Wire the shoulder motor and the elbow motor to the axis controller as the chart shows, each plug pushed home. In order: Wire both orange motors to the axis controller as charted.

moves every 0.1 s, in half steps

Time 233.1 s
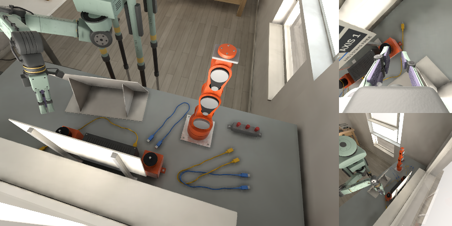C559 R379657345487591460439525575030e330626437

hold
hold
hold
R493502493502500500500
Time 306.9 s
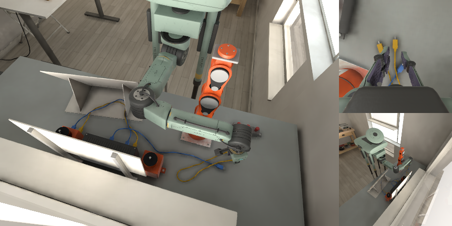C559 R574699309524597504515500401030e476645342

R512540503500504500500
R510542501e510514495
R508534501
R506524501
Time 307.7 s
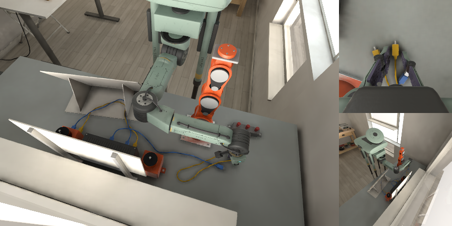C559 R577709310524597503514500401030e478649341

hold
hold
hold
hold
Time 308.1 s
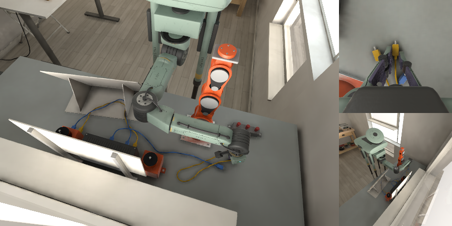C559 R577709310524597503514500401016e478649341

hold
hold
hold
hold
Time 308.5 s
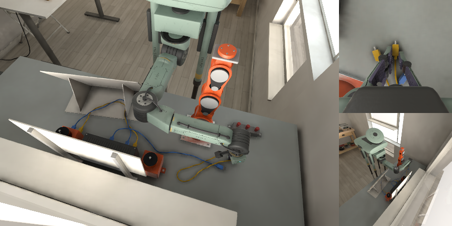C559 R577709310524597503514500401015e478649341

hold
R496478498
R494456499
R492440499e498468504
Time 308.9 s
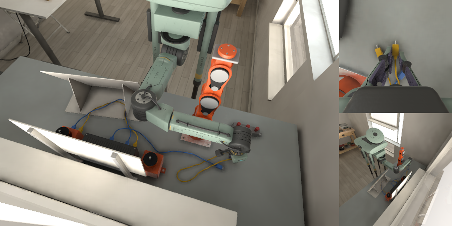C559 R576703310524597503514500401015e477647341

R487438495500502502500e497464506
R478440486500510504500e493462509
R469446473499520506500
R458452460499532508500
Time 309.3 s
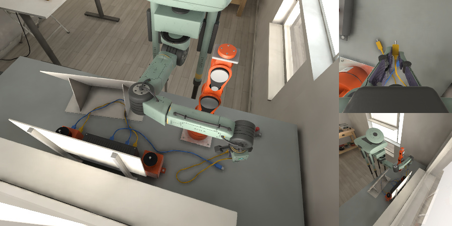C559 R571690305521598500503499400015e476639343

R449460451499540512500
R436466448499548514500e492456515
R427468451497554514500e490454517
R416472471497556512500e470460525
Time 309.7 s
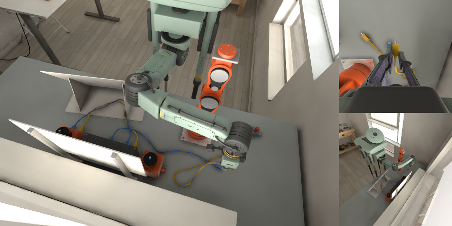C559 R556682295510599494466497406015e474630346

R409478493499554510500e455480527
R413484513499546508500e445500528
R416488525499542506500e439494537
R417492535496540504500e437482547
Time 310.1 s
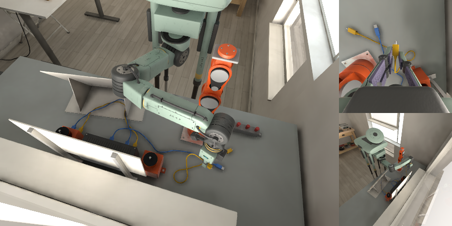C559 R536679299502599489435493424015e462627354

R416492545496538504500e435484553
R416494547498536504500e433510549
R415498549498536502500e433516551
R414500547498534502500e436504561
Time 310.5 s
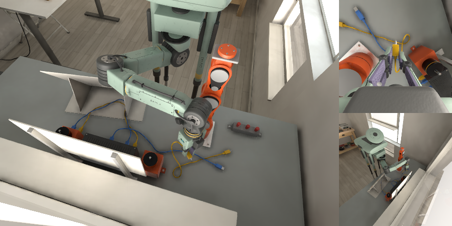C559 R518678310497599486417490446015e447627366

R414498545498534502500e441496569
R414500543498532502500e445496572
R412502541498530500500e450498576
R412502539500528500500e450502580
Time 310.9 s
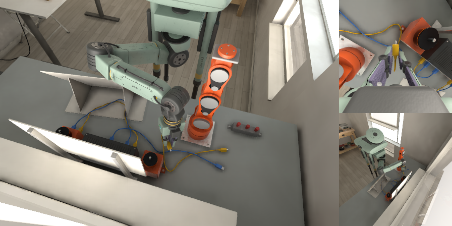C559 R498678319493599485406488468015e434627383

R410502540500528500500e454506581
R411504537498528500500e458510583
R411504535498528498500e465512584
R407504536498526498500e469516586
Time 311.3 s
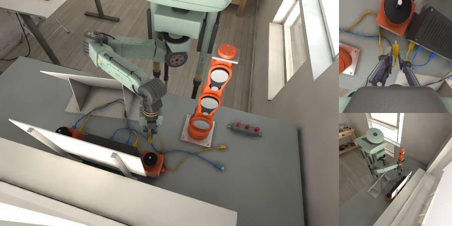C559 R478679328491598485401489488015e425629401

R407506534498526498500e475514585
R411506531498524498500
R409506532496524500500e489504584
R407504530496524500500e493500585
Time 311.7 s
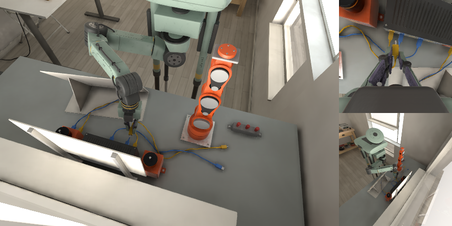C559 R458680335489598484401490507015e421632421

R406504528496522498500e496508577
R408504526498520498500e497516565
R408504524498520498500e500516556
R406504524496520498500e502518554
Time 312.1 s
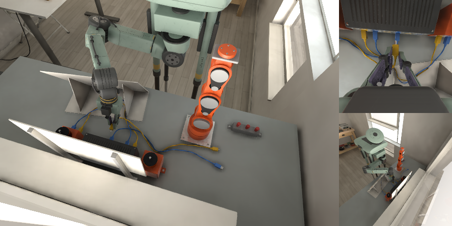C559 R438681341489598483403493523015e420635436

R406502522496520500500e503514546
R406502520498518500500e502514540
R406502520498518498500e503512530
R408502520496518498500e503514528
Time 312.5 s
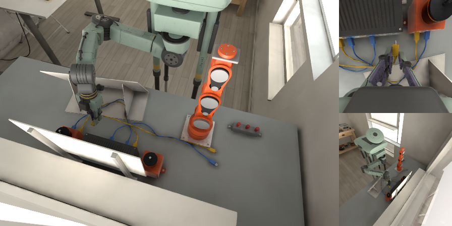C559 R417682346488598483407496537015e421639445

R407500518496516500500e502512520
R409500516496514500500e501510514
R413502513496514500500e501506508
R411502513496516500500
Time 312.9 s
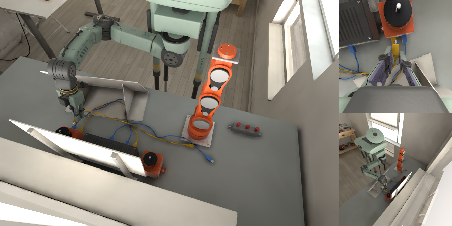C559 R397682350487597481412498547015e421641448

R413502515496514498500
R415502515496514500500
R417504515496514500500
R443512508498510500500
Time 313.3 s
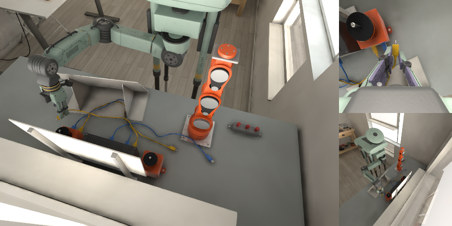C559 R379683353487597480417500556015e420644447

R464518504500506502500
R482514502500504502500
hold
hold
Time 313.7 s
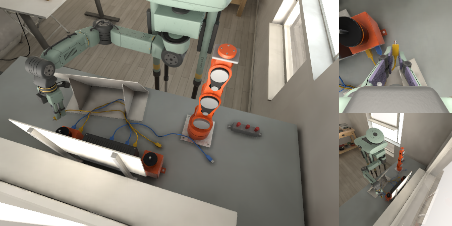C559 R375685354485597480419500558015e420646447

hold
hold
Re504474504
Re509450505
Re513438505
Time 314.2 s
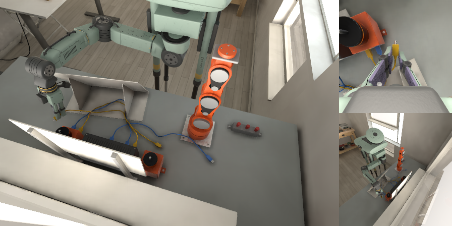C559 R375685354485597480419500558015e421641447

Re514440503
Re518436500
R500498500e518442498
Re512464499
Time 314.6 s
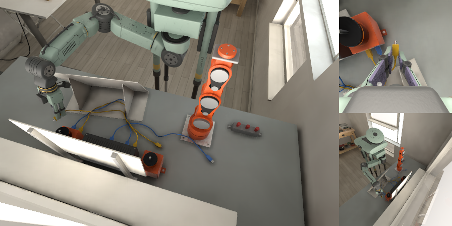C559 R375685354485597480419500558015e424627447

hold
hold
hold
hold
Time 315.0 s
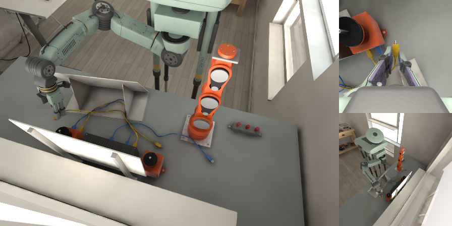C559 R375685354485597480419500558015e425626447

R498492500507494493500e492510481
R496484502519490486500e485520455
R492484503532482479500
R492490505540474476500
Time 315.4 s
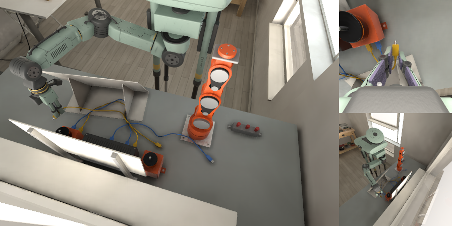C559 R374682354499600495413502549015e422629437

R498496504536460480500
R507506507525446489500
R523514508506442497500e499504508
R541520506488450503500e500500560
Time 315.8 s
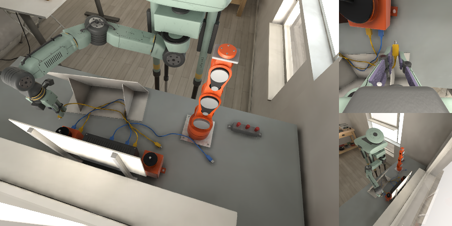C559 R377684356504600508401503513015e421630426

R564516499482478504500e506494576
R584510491482504502500
R593506482486514501500
R594506480488514501500e508492535
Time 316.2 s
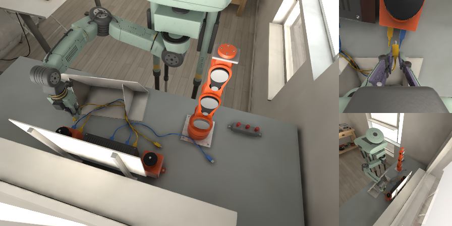C559 R395687353500600497401500513015e423629441

R594506478488512501500e509488525
R596508476488510499500e506492519
R592508474488508499500e505494512
R592508474488508501500e497514506
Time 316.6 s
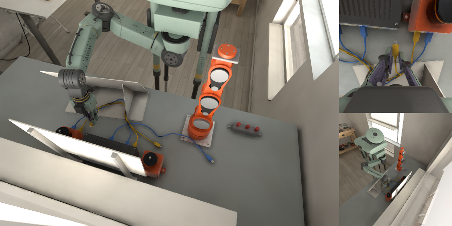C559 R416688348497599488402500520015e424626445

R590508475490508501500e490530499
R590508473490506501500e491520491
R588512473490506501500e497500486
R584514475490506501500e498492482
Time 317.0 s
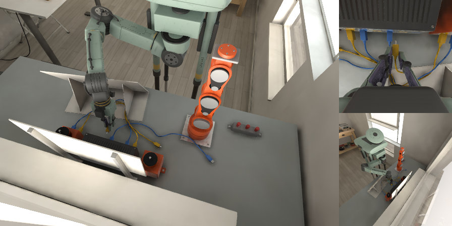C559 R435691342495598481403500525015e423629443

R574524474490504501500e497496474
R562534473492504501500
R534540478496502500500
R508540485
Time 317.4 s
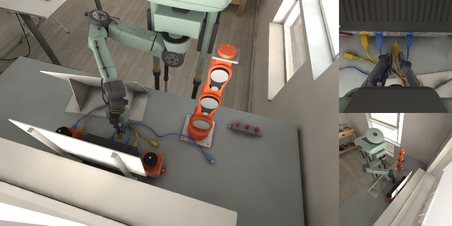C559 R446698337493597477404500527015e422630437

R499526492
hold
hold
hold
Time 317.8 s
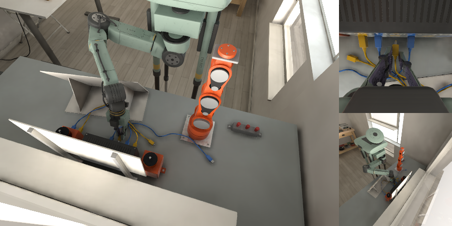C559 R446700336493597476404500527015e421632436

hold
Re506478501
Re510466501
hold
